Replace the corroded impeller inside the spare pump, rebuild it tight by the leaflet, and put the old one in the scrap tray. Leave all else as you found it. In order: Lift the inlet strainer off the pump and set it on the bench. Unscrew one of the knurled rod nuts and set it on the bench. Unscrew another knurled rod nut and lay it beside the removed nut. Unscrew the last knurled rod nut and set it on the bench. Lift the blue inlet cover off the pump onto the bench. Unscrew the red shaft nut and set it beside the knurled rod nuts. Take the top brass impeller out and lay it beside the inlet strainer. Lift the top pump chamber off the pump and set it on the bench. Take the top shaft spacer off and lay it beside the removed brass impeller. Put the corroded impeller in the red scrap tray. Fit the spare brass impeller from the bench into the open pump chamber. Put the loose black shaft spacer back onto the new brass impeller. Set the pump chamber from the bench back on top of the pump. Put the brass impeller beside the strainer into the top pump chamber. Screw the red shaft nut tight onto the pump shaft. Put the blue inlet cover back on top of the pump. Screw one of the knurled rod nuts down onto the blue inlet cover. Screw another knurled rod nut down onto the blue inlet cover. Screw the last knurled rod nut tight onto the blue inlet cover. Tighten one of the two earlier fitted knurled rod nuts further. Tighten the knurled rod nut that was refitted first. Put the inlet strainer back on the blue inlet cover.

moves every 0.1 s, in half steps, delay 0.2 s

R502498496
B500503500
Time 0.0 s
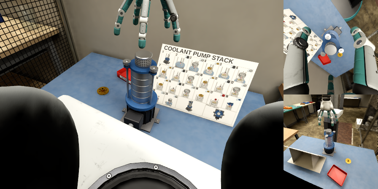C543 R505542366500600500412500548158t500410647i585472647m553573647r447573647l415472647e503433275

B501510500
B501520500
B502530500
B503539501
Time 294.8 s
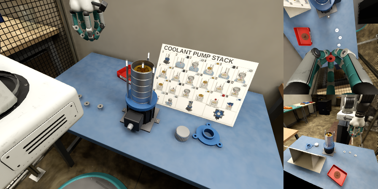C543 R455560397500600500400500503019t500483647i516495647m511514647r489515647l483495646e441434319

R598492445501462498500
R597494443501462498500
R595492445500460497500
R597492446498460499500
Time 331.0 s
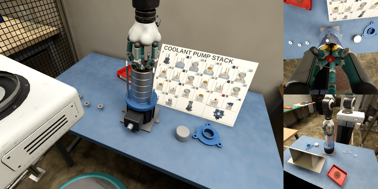C543 R503574371500600500515500401020t500481646i518496646m510514645r495517646l481501646e457436318

Rt500498499i501500499m502500499r498500499l498498500
hold
Rt500499500r498500499
Rr498500500
Rt500501500r499500500
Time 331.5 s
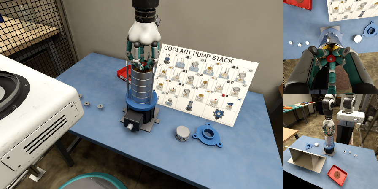C543 R503573371500600500514500401025t500478645i520495645m514515645r493519645l479499646e457436318

Rm500499499
Rm500499500r501500500
hold
R500490497
R500478497t500499500r500501500
R500462497500498500500t500495500i505498500m502504500r495504500l496497500
R501450498500494500500t500491501i509496501m504509501r491507501l492494501
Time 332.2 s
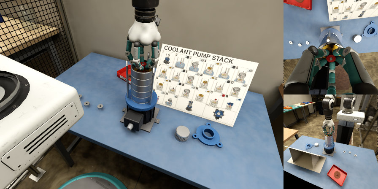C543 R503573371500600500514500401025t500479645i520495645m515515645r492519645l478499646e457436318

R515446492500480500500t500488501i512495501m505512501r489508501l489492501
R534448485500464500500t500488501i512495501m506513501r490509501l488493501
R561464476500450500500t500490501i510496501m506510501r492508501l490494501
R584488467500440500500m504507500l494496500
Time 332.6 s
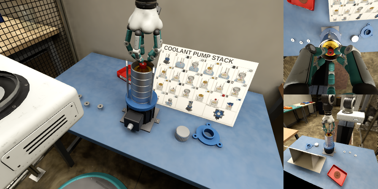C543 R504563371500600500521500402041t500471646i527492646m518522646r485525646l472494646e453434313

R596504462499436502500
R599506462500436500500i502499500m501502500
R598504463500436500500
R598504463498436499500r499500500
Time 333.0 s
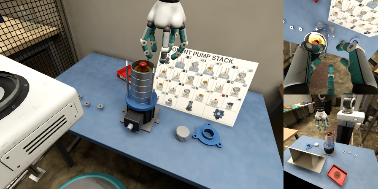C543 R518559365500600500555500416061t500461647i536488647m523531646r478532647l463488647e459435313

R596506462500434497500
R596506462501434498500
R595512463501432498500
R594520465500430497500
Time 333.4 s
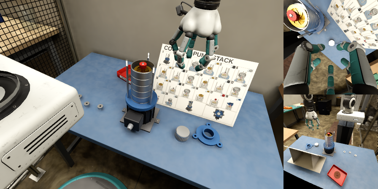C543 R542561357500600500590500457063t500461647i538488647m523532647r477532647l462488647e471440314

R588536465498424499500
R581550467498418499500
R568566474501418498500
R552580479501420498500
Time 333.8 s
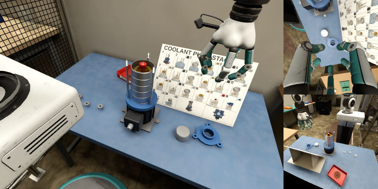C543 R563566349499600500600501509063t500461647i538488647m524532647r476532647l462488647e485448315

R536592483500422497500
R522598490500428497500
R510600495501434498500
R501602498501438498500
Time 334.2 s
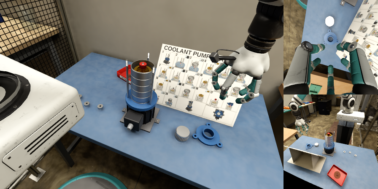C543 R576583344499600500577501564063t500461647i538488647m524532647r476532647l462488647e499460316

R497602500500440497500
R497600500500440497500
R497592500501446498500
R497582500501452498500
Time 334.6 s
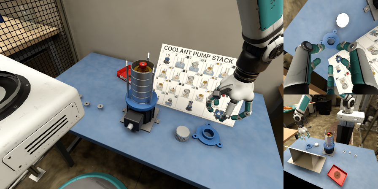C543 R577603344499600500543500590063t500461647i538488647m523532647r476532647l462488647e508473319

R496562499501464498500
R496538499501478498500
R498516499500490497500
R498504499498496499500
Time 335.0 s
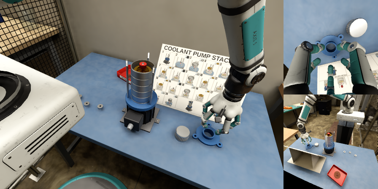C543 R577624344499600500503500600063t500461647i538488647m523532647r476532647l462488647e513485321

hold
hold
hold
hold
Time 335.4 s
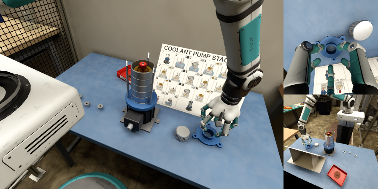C543 R577626344500600500498500600063t500461647i538488647m523532647r476532647l462488647e514487321

R496496502
hold
R496496499
hold
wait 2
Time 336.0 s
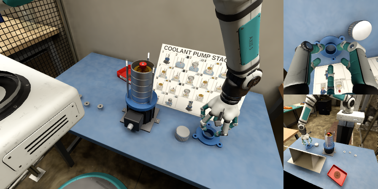C543 R577626344500600500498500600063t500461647i538488647m524532647r476532647l462488647e514486322

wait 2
R499506502
R499516502
R499528502
R500538500
R498542499500498500500
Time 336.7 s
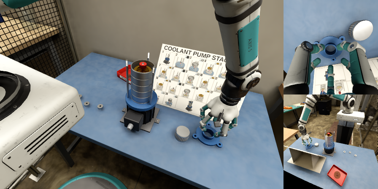C543 R577628344500600500498500600063t500461647i538488647m524532647r476532647l462488647e514488322

R498538499
R497528500
R497516500t500503500i498501500m499499500r501498500l502501500
R497508500t500506500i495502500m497496500r503496500l505502500
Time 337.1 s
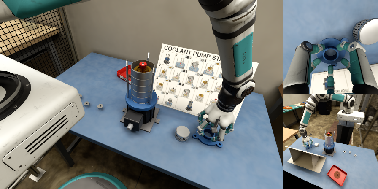C543 R577637344500600500497500600063t500461647i538488647m523532647r476532647l462488647e516495323

R498504499t500506500
Rt500506500i495502500m497496500r503496500l505502500
R498500499t500506500i495502500m497496500r503496500l505502500
Rt500501500i495502500m497496500r503496500l505502500
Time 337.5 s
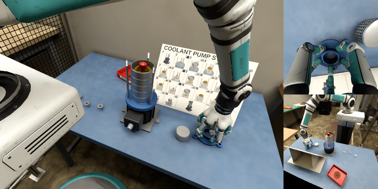C543 R577640344500600500497500600055t500466647i534489647m522530647r478529647l466489647e517498323

Rt500500499i495501500m497496500r503496500l505501500
Rt500503499i499500500m499499500r501499500l501500500
R497500500t500510497i491503496m495493497r505493497l509503496
Rt500516494i482506491m490486492r510486492l517506491
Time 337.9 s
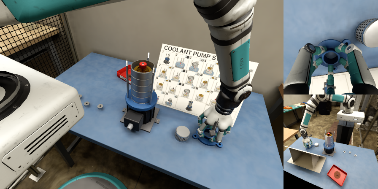C543 R577640344500600500497500600049t500467647i531490647m519526647r481525647l470490647e517498323

Rt500519492i477508488m486481489r514481489l523508488
R497496500l523507489
R497486500l522506489
R498470499m487481489
R500442500r513482489
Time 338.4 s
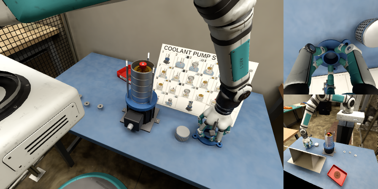C543 R577640344500600500497500600045t500470647i529491646m518526646r482525646l471491646e517498323

R498414499
R498396499
R498392499
R497392500
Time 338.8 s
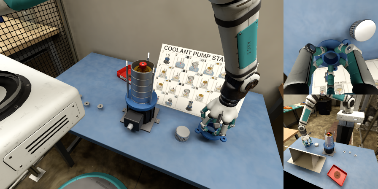C543 R577627344500600500497500600045t500470647i529491646m518526646r482525646l471491646e515489322

R497392500
R498392499
R498390499
R494390500
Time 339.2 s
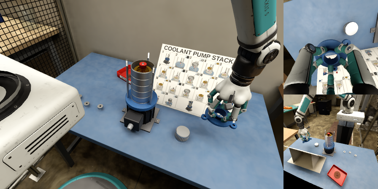C543 R577604344500600500497500600045t500470647i529491646m518526646r482525646l471491646e508473319

R489392504
R478396507
R467400511
R449410517
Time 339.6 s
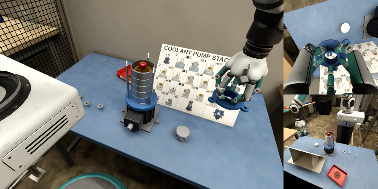C543 R576584345500600500497500600045t500470647i529491646m518526646r482525646l471491646e499460317

R434420522
R418436527l522505489
R410452531
R406468532
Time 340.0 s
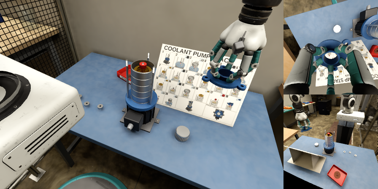C543 R564563349500600500497500600045t500470647i529491646m518526646r482525646l471491646e486448315

R405478534
R402486534
R399488534
R402488534
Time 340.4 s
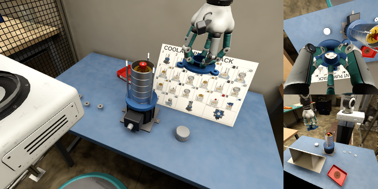C543 R543558357501600500497500600045t500470647i529491646m518526646r482525646l471491646e471440314

R402488534
R402490534502498501500
R403490533
R411494529
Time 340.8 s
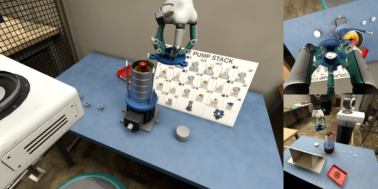C543 R522556364501600500497500600045t500470647i529491646m518526646r482525646l471491646e459435312

R424502524
R453512515
R482518506l523504489
R497512500
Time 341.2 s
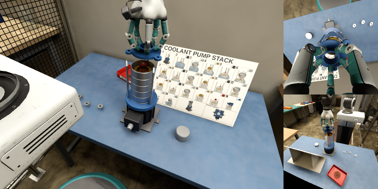C543 R504556371501600500496500600045t500470647i529491646m518526646r482525646l471491646e450433309

hold
hold
R500496497
hold
hold
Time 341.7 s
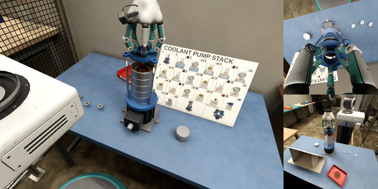C543 R503559371500600500496500600045t500470647i529491646m518526646r482524646l471491646e451433311

R503496497
R503498497
hold
R500496497
hold
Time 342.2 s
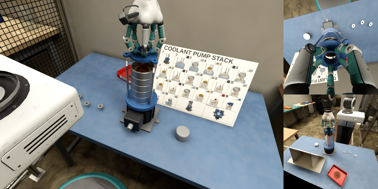C543 R503559371500600500496500600045t500470647i529491646m518526646r482524646l471491646e451433311

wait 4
R501504496
R500512494
R500518494
R500518497i479507490m488480489
R500516497
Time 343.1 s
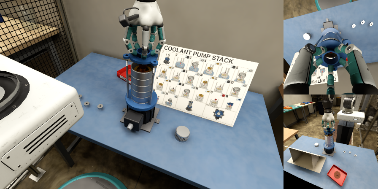C543 R503561371500600500496500600045t500470647i529491646m518526646r482524646l471491646e452433312

R500516497
R500516497
R500516497
R500514497
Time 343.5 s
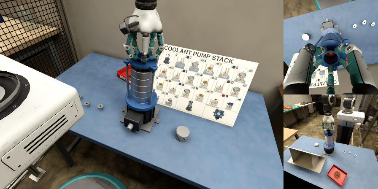C543 R503566371500600500496500600045t500470647i529491646m519525646r482524646l471491646e454434314

R500512497
hold
R500498497
hold
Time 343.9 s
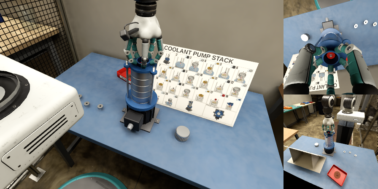C543 R503570371500600500497500600045t500470647i529491646m519525646r482524646l471491646e456435316

R500498497
R500500497t500513495i484505493m490485493r510486493l517503493
Rt500505498i494502498m496495498r503495498l506501498
Rt500499500i501500500m501500500r500501500l499500500
hold
Rt500499500m501500500r500500499
Rt500499500i501500500m501500500r500500499l500499500
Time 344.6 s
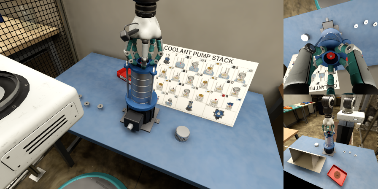C543 R503570371500600500496500600048t500468647i530490647m519527647r481526647l469491647e456435317

Rt500497500i502499500m502502500r498502500l498499500
Rt500492500i507498500m504506500r496506500l493497500
Rt500488500i511496500m507510500r494508501l489496500
Rt500486499i513495499m508512499r495508500l486495499
Rt500489499i511496499m507510499r497505500l488496499
Rt500497500i506498500m504506500r498503500l494498500
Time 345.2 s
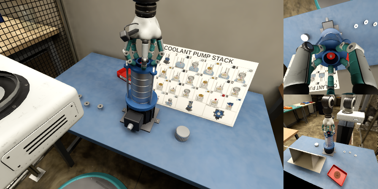C543 R503570371500600500496500600057t500463647i534489646m522530646r478529646l466489646e456435316

Rt500503501i499500501m499499501r498503501l501500501
Ri497501501m497496501l504501501
Rt500503500i496502500
Ri496502500m498497500l504501500
